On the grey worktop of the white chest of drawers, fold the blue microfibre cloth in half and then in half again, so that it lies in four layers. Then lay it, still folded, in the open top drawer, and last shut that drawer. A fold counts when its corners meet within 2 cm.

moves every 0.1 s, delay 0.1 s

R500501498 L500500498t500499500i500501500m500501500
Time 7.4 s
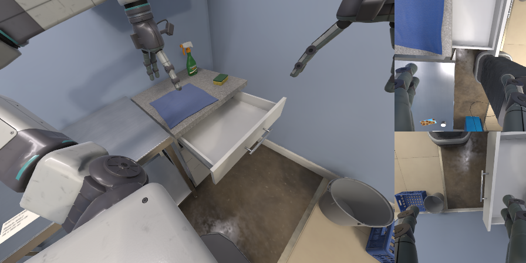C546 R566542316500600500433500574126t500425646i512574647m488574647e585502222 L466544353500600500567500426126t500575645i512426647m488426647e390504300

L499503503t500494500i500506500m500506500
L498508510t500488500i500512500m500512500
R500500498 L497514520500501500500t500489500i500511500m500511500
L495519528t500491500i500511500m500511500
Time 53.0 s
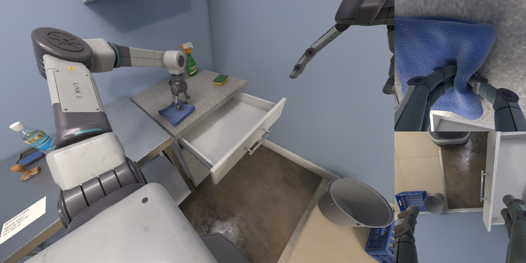C546 R566543316500600500433500574126t500425646i512574647m488574647e585502222 L460607403489599490573515567014t500518647i512488648m488487648e417515335

L498496497t500475489i500518492m500517492
L495489494501500499500t500471484i500522489m500522489
L491477490503500497500m500521490
L487465486504500496500
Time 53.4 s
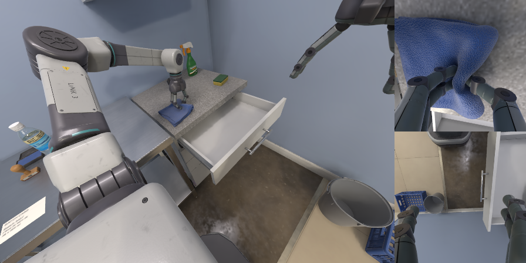C546 R566543316500600500433500574126t500425646i512574647m488574647e585502221 L457601401491599492573512567007t500513645i512489646m488489646e412512331

L487459484503500497500
L490458484502500497500
L501462483500500499500
L514464481498500501500
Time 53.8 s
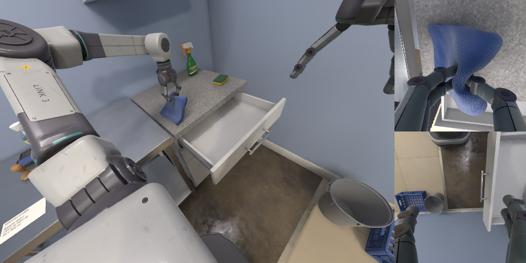C546 R566543316500600500433500574126t500425646i512574647m488574647e585502222 L454584394495600495573507568007t500513645i512490646m488489646e406505320

L526470480497501503500
L532475479496501504500
L535482477495501505500e527485506
L535491474495500506500e523494510
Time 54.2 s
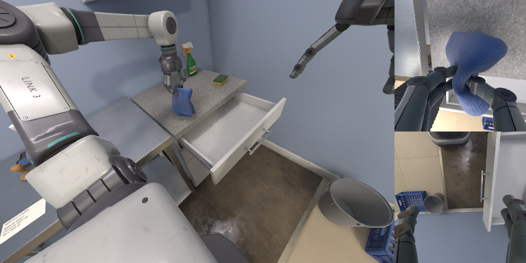C546 R566543316500600500433500574126t500425646i512574647m488574647e585502222 L467573385489599490574515566006t500513645i512489646m488489646e414498320

L535499472495500506500t500475486e518502514
L535505471494500506500e520502515
L535505470494500506500e521504517
L535506470494500506500e523504515
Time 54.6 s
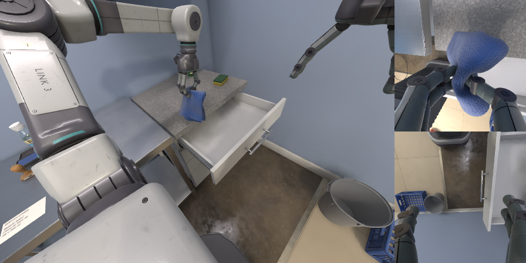C546 R566543316500600500433500574126t500425646i512574647m488574647e585502222 L483573373479596482571528564006t500512644i512489646m488489646e423498325

L534510471494500506500e525507517
L533515473494500506500e526509518
L525523480495500505500e522514519
L515531490496499504500e516520521
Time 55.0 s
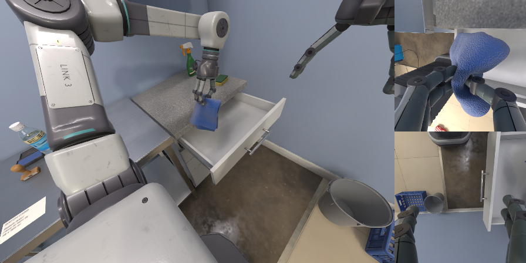C546 R566543316500600500433500574126t500425646i512574647m488574647e585502222 L496580362470592474568540561006t500512644i512489647m488488646e435500332

L509538496496499503500e516521520
L506539499496500503500
L505538499497500503500
L505538500497500503500e514523516
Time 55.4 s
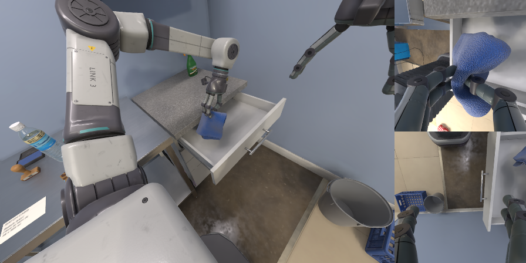C546 R566543316500600500433500574126t500425646i512574647m488574647e585502222 L499596362465588468565547559006t500512644i512489647m488488646e443507339

L505539500497500503500e513527517
L505538502498500503500e516524514
L508533503
L510527505e513519509
